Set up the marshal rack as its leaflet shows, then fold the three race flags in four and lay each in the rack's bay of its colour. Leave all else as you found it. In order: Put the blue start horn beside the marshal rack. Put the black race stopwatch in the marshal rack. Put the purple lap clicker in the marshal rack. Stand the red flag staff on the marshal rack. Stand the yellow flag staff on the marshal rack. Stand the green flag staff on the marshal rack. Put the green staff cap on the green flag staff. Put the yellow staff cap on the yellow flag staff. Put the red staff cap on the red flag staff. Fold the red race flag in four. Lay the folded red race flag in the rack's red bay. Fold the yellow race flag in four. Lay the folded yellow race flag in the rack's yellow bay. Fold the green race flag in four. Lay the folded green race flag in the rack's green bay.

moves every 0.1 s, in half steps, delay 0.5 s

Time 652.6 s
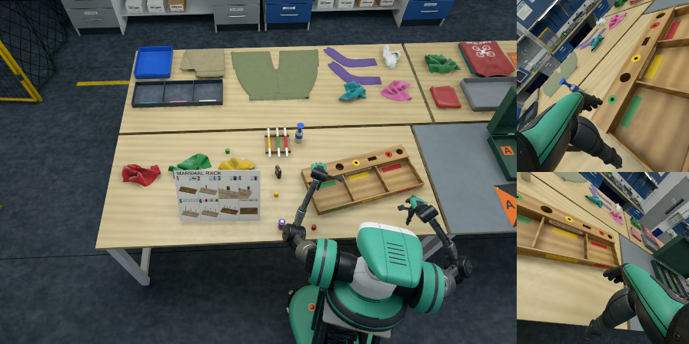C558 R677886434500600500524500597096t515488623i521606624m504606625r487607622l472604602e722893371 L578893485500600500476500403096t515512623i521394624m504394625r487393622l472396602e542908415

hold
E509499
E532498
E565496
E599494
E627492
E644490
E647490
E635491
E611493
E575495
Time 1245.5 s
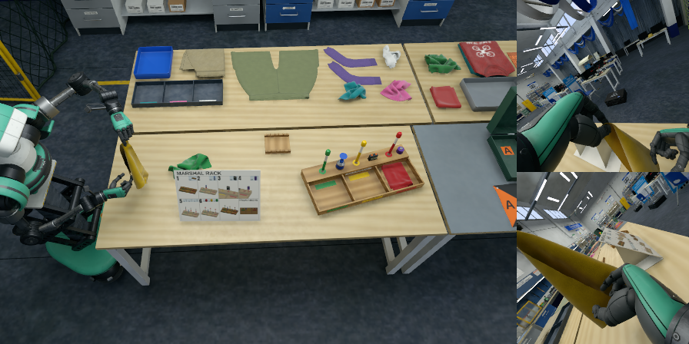C558 R335882481530509595595500470018t515524624i516570625m506544574r490540566l478539560e223911417 L347826491512590457446542573000t516461624i517448624m507455563r490457556l478458551e274825584

R502446496e535496474
R502434500e543496476
R500444508e541496486 L500500500
R499462524e534496496
R498480534e526496499
R496496540e518498501
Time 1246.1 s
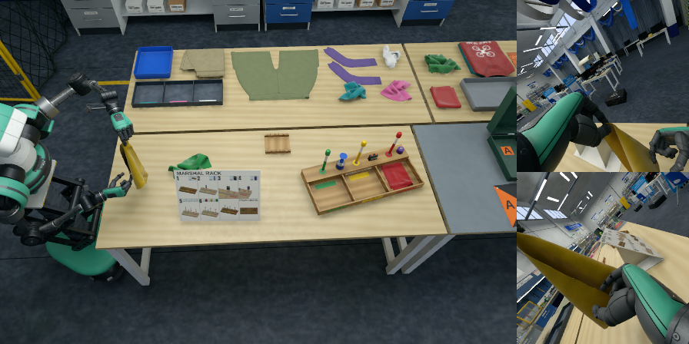C558 R335878481530509595595500470018t515524624i516570625m506544574r490540566l478539560e224911417 L347826491512590457446542573000t516461624i517448624m507455563r490457556l478458551e274825584

R492502538e512500503
R495504526e506500502
hold
hold
hold
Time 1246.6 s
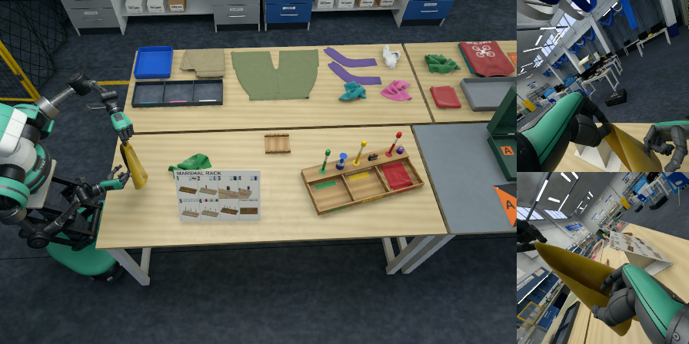C558 R335868485530509595595500470018t515524624i516570625m506544574r490540566l478539560e233910413 L347826491512590457446542573000t516461624i517448624m507455563r490457556l478458551e274825584

hold
hold
hold
hold
R500500498
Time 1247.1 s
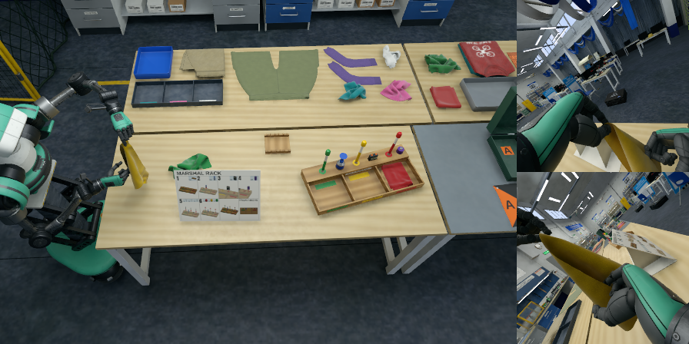C558 R334869490530509595595500470018t515524624i516570625m506544574r490540566l478539560e234910414 L347826491512590457446542573000t516461624i517448624m507455563r490457556l478458551e274825584

hold
hold
hold
hold
hold
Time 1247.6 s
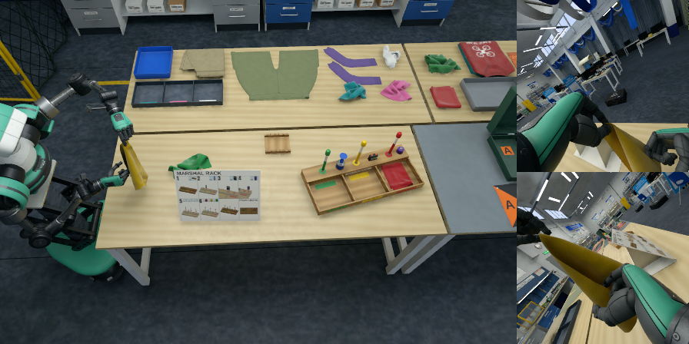C558 R334869490530509595595500470018t515524624i516570625m506544574r490540566l478539560e234910414 L347826491512590457446542573000t516461624i517448624m507455563r490457556l478458551e274825584

hold
hold
hold
hold
hold
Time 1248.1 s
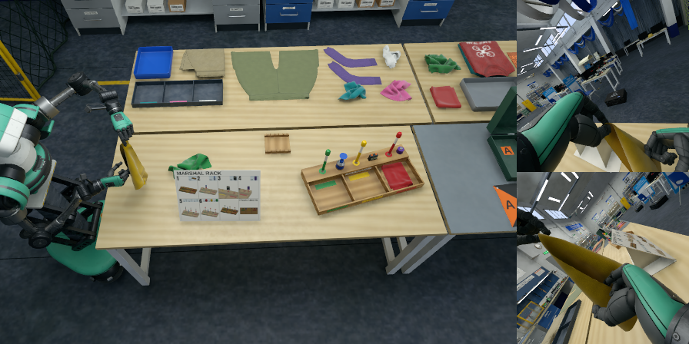C558 R334869489530509595595500470018t515524624i516570625m506544574r490540566l478539560e234910413 L347826491512590457446542573000t516461624i517448624m507455563r490457556l478458551e274825584

hold
hold
hold
hold
hold
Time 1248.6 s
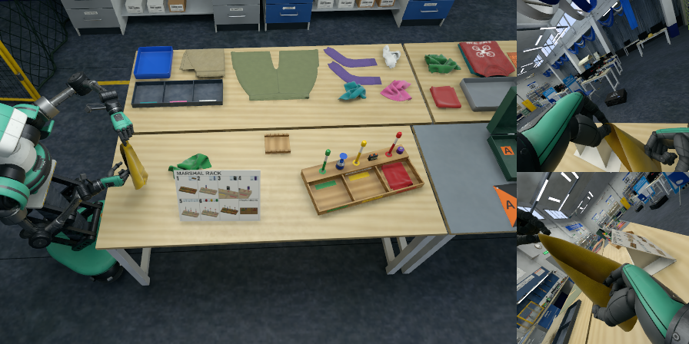C558 R334869489530509595595500470018t515524624i516570625m506544574r490540566l478539560e234910413 L347826491512590457446542573000t516461624i517448624m507455563r490457556l478458551e274825584

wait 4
R496516496500490500500t500502500i499498500
R494532490500480500500t500504500i500497500r500500499l501500499
R495546486500474500500t501516497i501486497m500500498r500500497l501500498
R495552484500474500500t500503500i500497500m500500501r501500500l501500500
R495558484500478500500t500505499i500496499m500500499r501500500l500500499
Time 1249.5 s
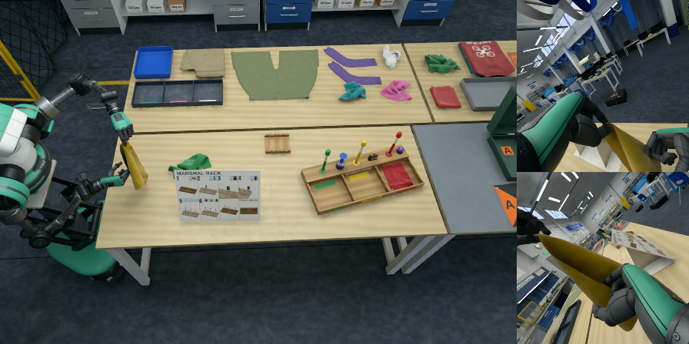C558 R334869489530509595595500470018t515524624i516570625m506544574r490540566l478539560e234910413 L347826491512590457446542573000t516461624i517448624m507455563r490457556l478458551e274825584

R495554484500480500500t501507498i501493498m500500497r500501498l500500498
R497536488t500496501i500503501m500500501r499500501l500500501
Ri499505502m500500502
Rm500500502r500500502l500500502
R498498502
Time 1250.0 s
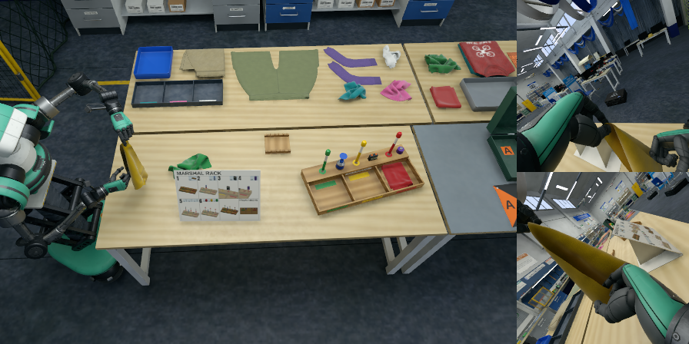C558 R333878488515509599599500485003t516534623i516561624m506544573r490540565l479539559e238904396 L347826491512590457446542573000t516461624i517448624m507455563r490457556l478458551e274825584

hold
hold
hold
hold
hold
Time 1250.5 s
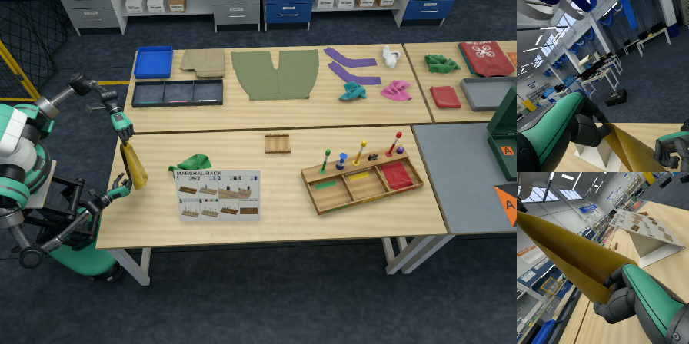C558 R332885485506509599600500494010t515529624i515565625m506544574r490540566l479539560e242896384 L347827491512590457446542573000t516461624i517448624m507455563r490457556l478458551e274825584

hold
hold
hold
hold
hold
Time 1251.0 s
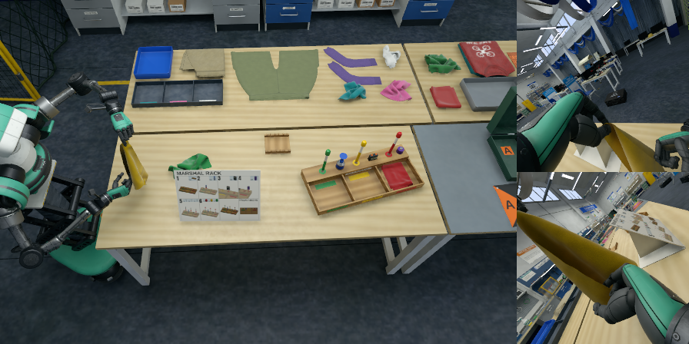C558 R332885485506509599600500494011t515528624i515565626m506544574r490541566l479539560e242896384 L347827491512590457446542573000t516461624i517448624m507455563r490457556l478458551e274825584

hold
R502512496500492500500
R506524494500486500500t500501500i500499500
R508526494500486500500e591382426
R511524486e589372438
R511522478500496500500
R509520482498496502500t500502500i500497500
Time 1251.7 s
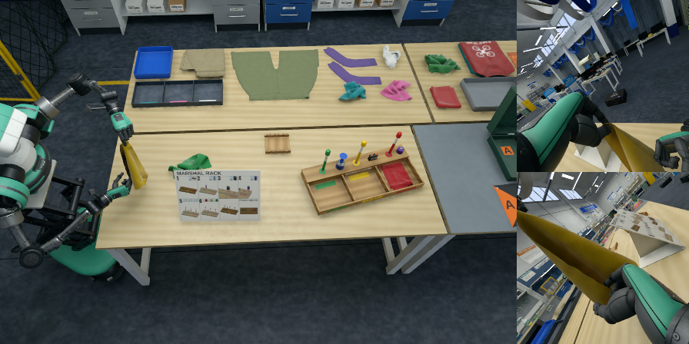C558 R332885485506509599600500494011t515528624i515565626m506544574r490541566l479539560e242896384 L347826491512590457446542573000t516461624i517448624m507455563r490457556l478458551e274825584

R502510492t500503499i500496499
Rt501513496i502487496m500500499r500500498l500500498
Rt499503500i500498500m500500501r500499500l500501500
Rt500507498i501493498m500500499r500500499l500500499
Rt499494502i499505502m500500501r500500501l500500501
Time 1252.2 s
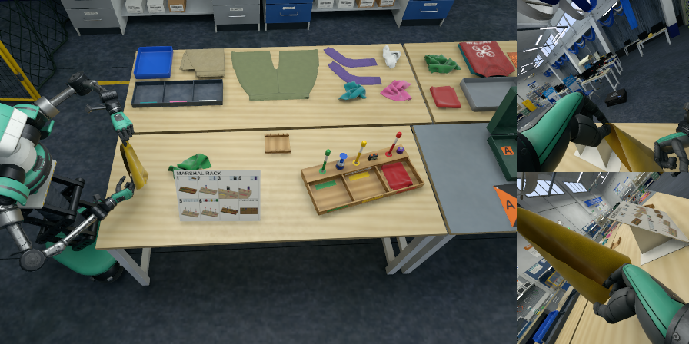C558 R333891483498508600600500502010t515529624i515564626m506544574r490541566l479539560e259872370 L348827491512590457446542573000t516461624i517448624m507455563r490457556l478458551e274825584

Rt500500501i500499501
hold
Rt500503501i500497501
Rt500504500i500496500
Rt500504500i501495500
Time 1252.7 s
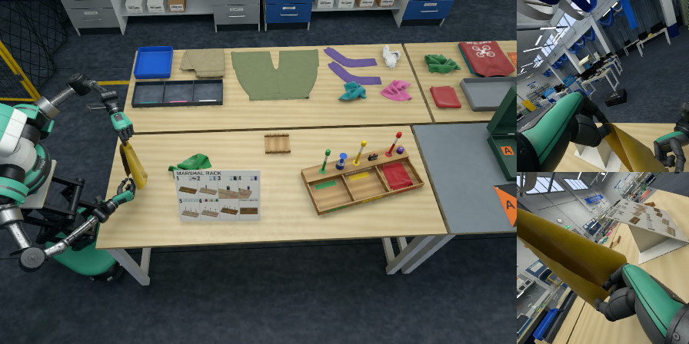C558 R334892482496509599600500504000t515536623i516557624m507543574r490540565l479539559e262868370 L347826491512590457446542573000t516461624i517448624m507455563r490457556l478458551e274825584

Rt500505500i501494499
Rt500504500i501495499
Rt500506500i501494498
Rt500506499i500497499
Rt502517493i503483493m500500498r500500499l500500499
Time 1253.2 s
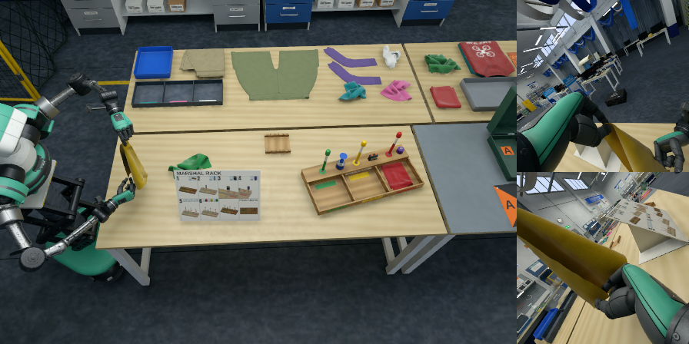C558 R333892482496509599600500504000t515537624i516555626m507543574r490540566l479539560e262868370 L347826491512590457446542573000t516461624i517448624m507455563r490457556l478458551e274825584

Rt504530485i506469485m500500497r500500497l501500497
Rt505538478i507461476m500500497
Rm500500497r500500497
R500500500m500500497r500500497l501500498
Rm500500497l500500498
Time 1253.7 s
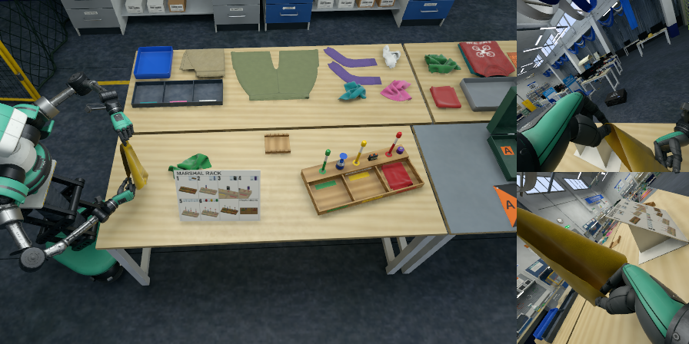C558 R333892482496509599600500504000t515540626i516554626m507544574r490540566l479539560e262868370 L347826491512590457446542573000t516461624i517448624m507455563r490457556l478458551e274825584

Rm500500497r500500497l500500498
Rm500500497r500500497l500500498
Rm500500497l500501498
Rm500500497r500501497l500501498
Rm500500497l500501498
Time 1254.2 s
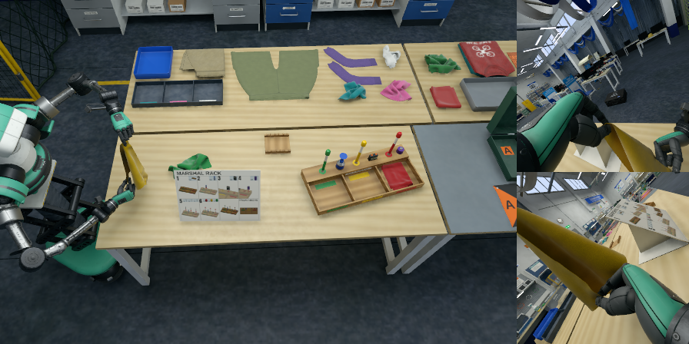C558 R333892482496509599600500504000t514540625i517551625m507544570r490540562l479539556e262868370 L347826491512590457446542573000t516461624i517448624m507455563r490457556l478458551e274825584

Rm500501498
Rr499501499l500501499
Rm500501499
Rr500501499l500501499
Rr500502499
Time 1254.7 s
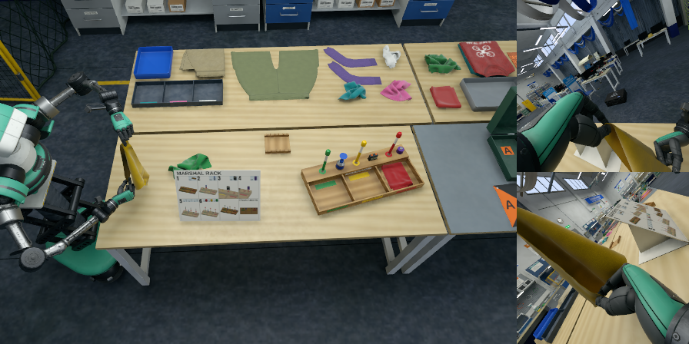C558 R333893482496509599600500504000t514540625i517551625m507544565r490540558l479540553e262868370 L347826491512590457446542573000t516461624i517448624m507455563r490457556l478458551e274825584

hold
hold
hold
hold
hold
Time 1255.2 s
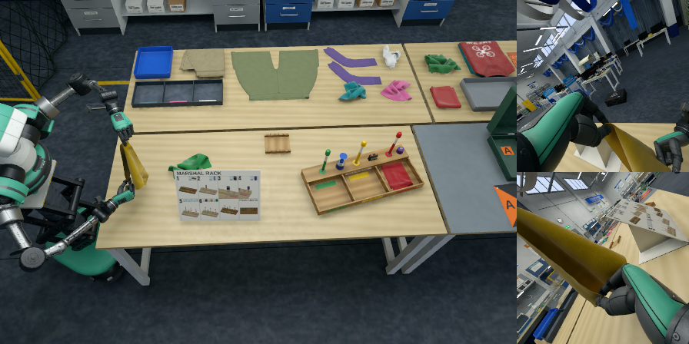C558 R333893482496509599600500504000t514540625i517551625m507545563r490542556l478541551e262868370 L347826491512590457446542573000t516461624i517448624m507455563r490457556l478458551e274825584

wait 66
Re498506502
Re490518504
Re484526505
Re484526505
Re486522505
Re488520505
Re490516506
Re492514506
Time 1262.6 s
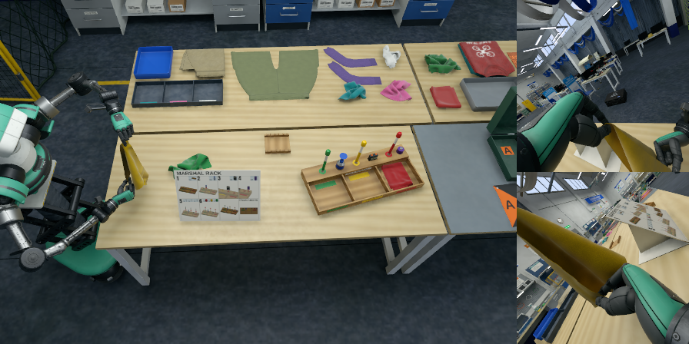C558 R334893482495509599600500505000t514540625i517551625m507545563r490543556l478542551e261869370 L347827491512590457446542573000t516461624i517448624m507455563r490457556l478458551e274825584

hold
Re494512504
hold
Re492514504
hold
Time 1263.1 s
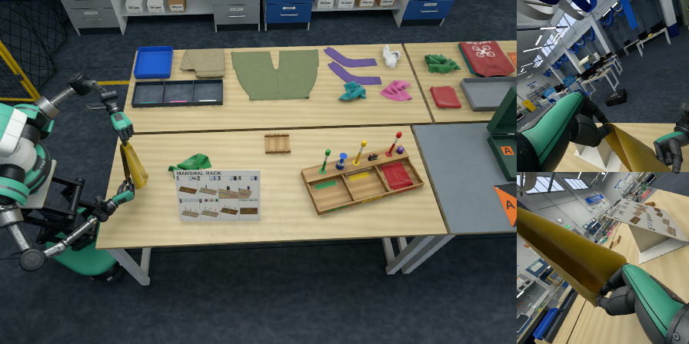C558 R333893482495509599600500505000t514540625i517551625m507545563r490543556l478542551e257874371 L347826491512590457446542573000t516461624i517448624m507455563r490457556l478458551e274825584

hold
Re496506504
hold
hold
hold
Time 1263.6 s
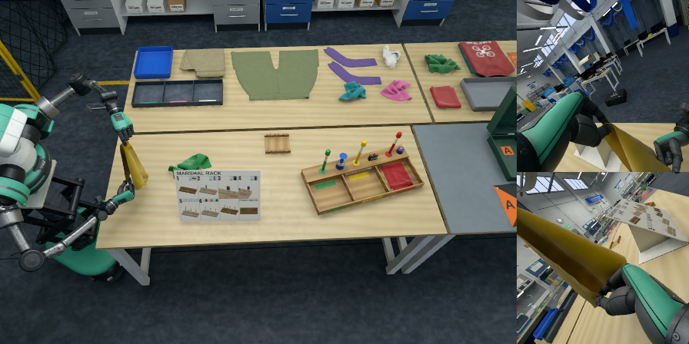C558 R334892482496509599600500504000t514540625i517551625m507545563r490543556l478542551e256877372 L347827491512590457446542573000t516461624i517448624m507455563r490457556l478458551e274825584

hold
hold
hold
hold
hold
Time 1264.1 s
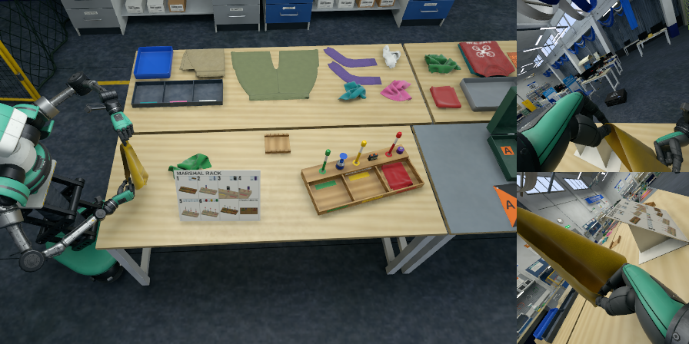C558 R333893482495509599600500505000t514540625i517551625m507545563r490543556l478542551e255878372 L347826491512590457446542573000t516461624i517448624m507455563r490457556l478458551e274825584

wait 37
R497494486494508500500 L494500500502492502500
R493488474486518499500 L490502502504484502500
R492484466484524501500 L486500501504480502500
R492484466484524501500i507464477 L486500499504480502500e484476509
R493486468484524501500 L486500499504480504500e484474507
R493484468484524499500 L486502499504482504500e486476505
R494482458476514503500 L486510503506480504500
R496466446468504505500 L484506503506478504500
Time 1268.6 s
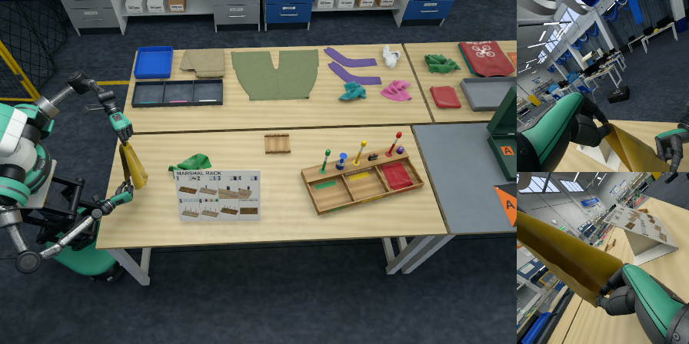C558 R333891479503515599600500497000t514540625i517551625m507545563r490543556l478542551e253876370 L347827492514590459441540570000t516461624i517448624m507455563r490457556l478458551e273824585

R497464436464498508500 L480510505506476504500
R493464438464498508500 L478512505504476506500
R493462442464498506500 L478512505504476504500
R492462448464496502500 L480516505504476504500
R492464448464494502500 L480518505504476504500
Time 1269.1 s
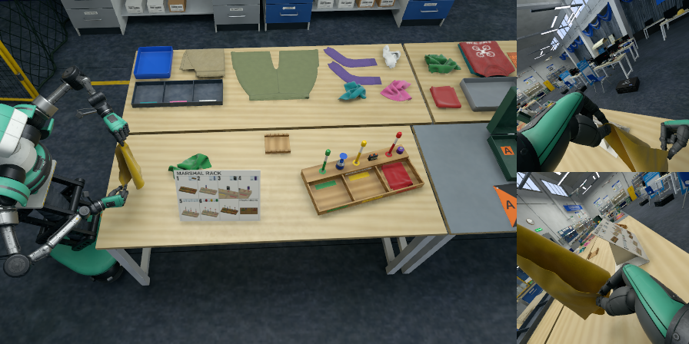C558 R332887469520532593598499479000t514540625i517551625m507545563r490543556l478542551e249867363 L343828492517592465428536560000t516461624i517448624m507455563r490457556l478458551e269818587

R494464450466494502500 L480518507504476506500
R494466460468494501500 L480524507504478506500
R495470468468494499500 L480530507504480506500
R495472472468494499500 L480536507504480506500e496490500
R495472472470494499500 L478536507504480506500
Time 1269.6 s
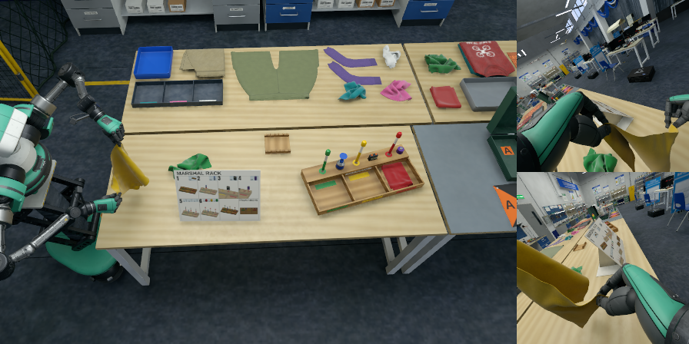C558 R330879453516560578598497481000t513541624i517551625m507545563r490543556l478542551e245846356 L338832493520594472416531544000t516461624i517448624m507455563r490457556l478458551e266814589

R493470472470494499500 L478534507504480504500
R491474472470496499500 L478538507506480506500
R493476478472496499500 L482538503504480506500
R495480484472496497500 L482542499504480504500
R495482488472494495500 L482544499502482504500
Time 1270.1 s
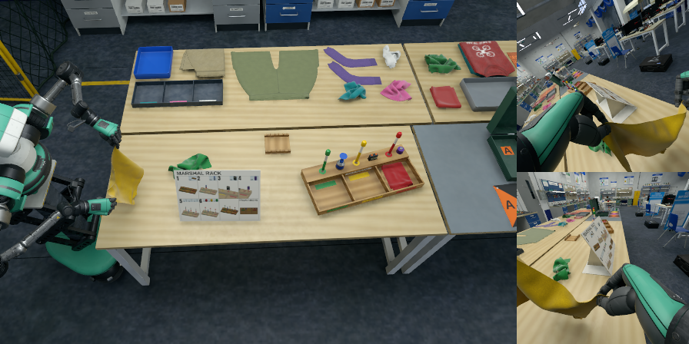C558 R329872443513580559599493487000t513541624i517551625m507545563r490543556l478542551e241840354 L333839496520596479407526528000t516461624i517449624m507455563r490457556l478458551e264813589

R492482490472494495500 L482544499502482504500e511496488
R492484492472496495500 L480544499502482504500
R494484490472496495500 L480544499502482504500
R495484488472496495500 L482542499502482504500
R495486488474496497500 L482540501504482504500
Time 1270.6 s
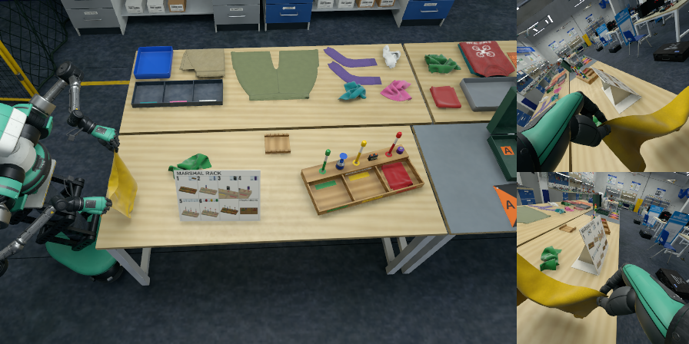C558 R327867436513592538599488494000t513541624i517551625m507545563r490543556l478542551e241838354 L328849497519597485403521512000t517461624i517449624m507455563r490457556l478458551e265812588

R496492492484496497500 L488524501
R498496498494498500500
L500500500500500500500
hold
hold
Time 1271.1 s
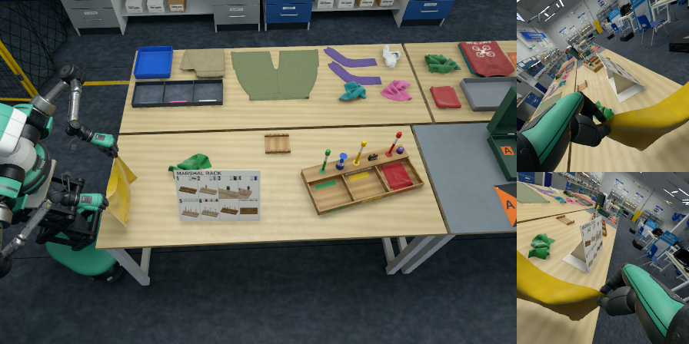C558 R326863433516597516599483501000t512541624i517551625m507545563r490543556l478542551e245838355 L323860497518598489402518497000t516461624i517449624m507455563r490457556l478458551e269812585

hold
hold
hold
hold
hold
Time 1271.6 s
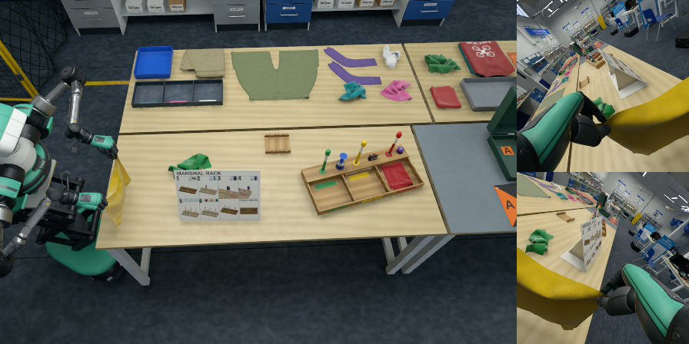C558 R325862432517598511598483503000t512542624i517551625m507545563r490543556l478542551e247838356 L322862497518598490402517494000t516461624i517449624m507455563r490457556l478458551e270812584

hold
hold
hold
hold
hold
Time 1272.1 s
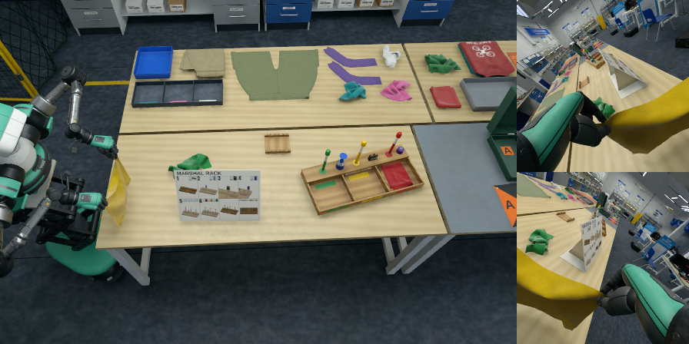C558 R325862432517598511598483503000t512542624i517551625m507545563r490543556l478542551e247838356 L322862497518598490402517494000t516461624i517449624m507455563r490457556l478458551e270812584

hold
hold
hold
hold
hold
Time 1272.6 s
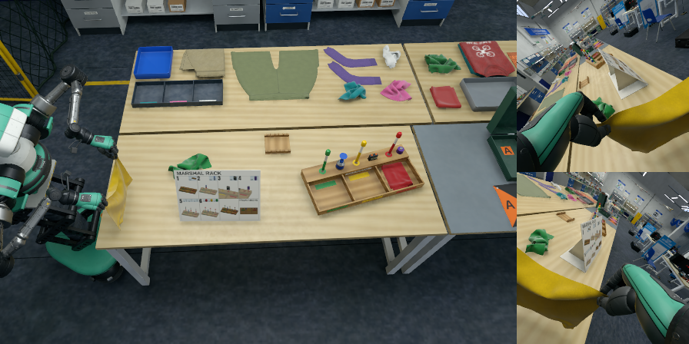C558 R325862432517598511598483503000t512542624i517551625m507545563r490543556l478542551e247838356 L322862497518598490402517494000t516461624i517449624m507455563r490457556l478458551e270812584

hold
hold
hold
hold
hold
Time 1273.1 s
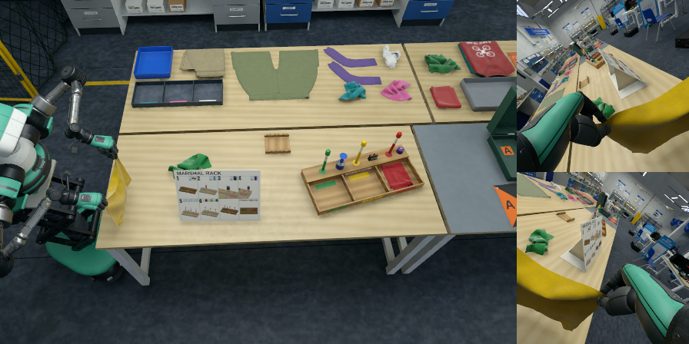C558 R325862432517598511598483503000t512542624i517551625m507545563r490543556l478542551e247838356 L322862497518598490402517494000t516461624i517449624m507455563r490457556l478458551e270812584

hold
hold
hold
hold
hold
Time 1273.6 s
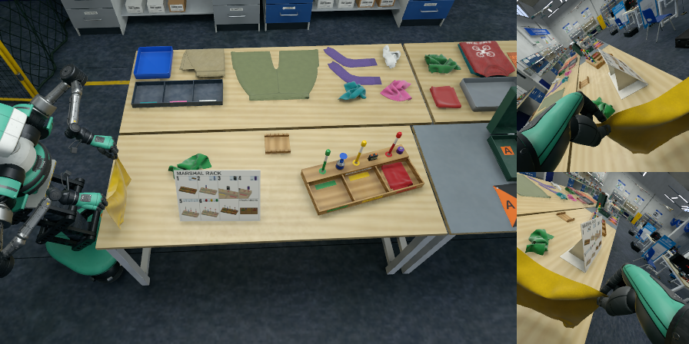C558 R325862432517598511598483503000t512542624i517551625m507545563r490543556l478542551e247838356 L322862497518598490402517494000t516461624i517449624m507455563r490457556l478458551e270812584

hold
hold
hold
hold
hold
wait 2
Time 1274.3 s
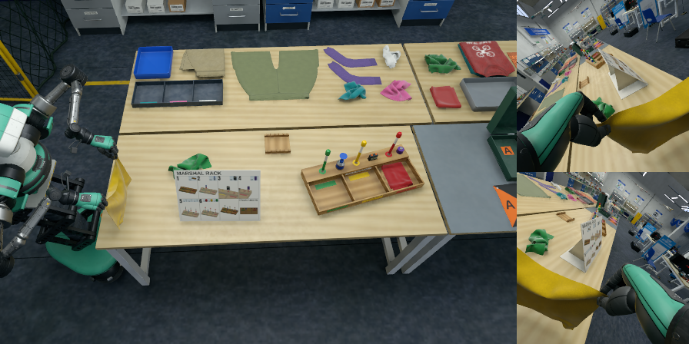C558 R325862432517598511598483503000t512542624i517551625m507545563r490543556l478542551e247838356 L322862497518598490402517494000t516461624i517449624m507455563r490457556l478458551e270812584

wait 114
R492506498500500502500 L492504502500500502500
R486512495498500504500 L484510503500500506500
R482516495498498506500 L482512503500500506500
R482516493500498506500 L482512505500500506500
R482518493500498506500 L482514505500502506500i506531481
R482518493500498506500 L482514505500502508500
R482518493500498508500 L484514503500502508500e494500506
R484516493 L486512503t504466481e494498506
R490510496500500504500 L490508504500500504500
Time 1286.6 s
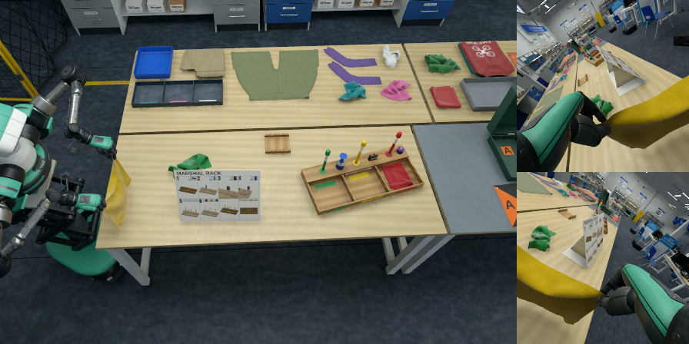C558 R323865431514598510599486504000t512542624i517550625m507545563r490543556l478542551e245838355 L319864497515598490401514494000t516461623i517449624m507455563r490457556l478458551e270813584

L496500502
hold
hold
hold
hold
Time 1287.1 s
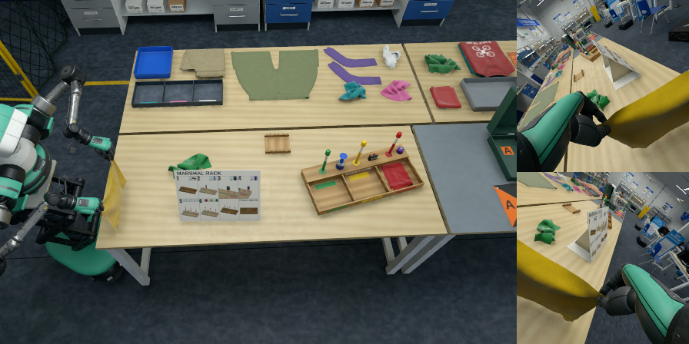C558 R318869429509599511599491505000t512542624i517550625m507545563r490543556l478542551e240838354 L315868498510599490401509495000t516461624i517449624m507455563r490457556l478458551e268814586

hold
hold
hold
hold
hold
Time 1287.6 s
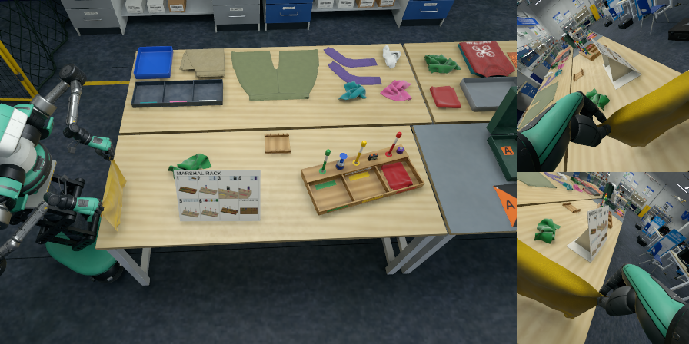C558 R318869429508599511599491505000t512542624i517550625m507545563r490543556l478542551e240838354 L315868499509599490400508495000t516461623i517449624m507455563r490457556l478458551e268814586

hold
hold
hold
hold
hold
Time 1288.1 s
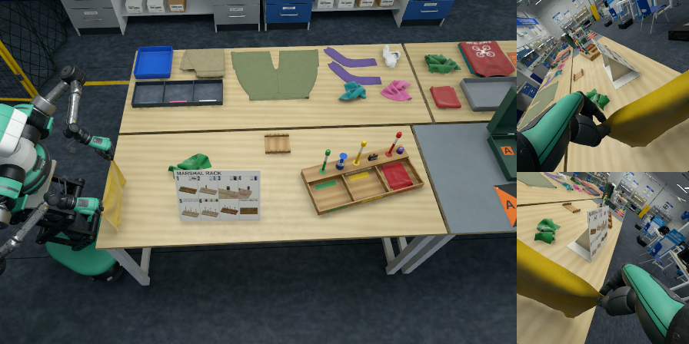C558 R318869429508599511599491505000t512542624i517550625m507545563r490543556l478542551e240838354 L315868499509599490400508495000t516461624i517449624m507455563r490457556l478458551e268814586

hold
hold
hold
hold
hold
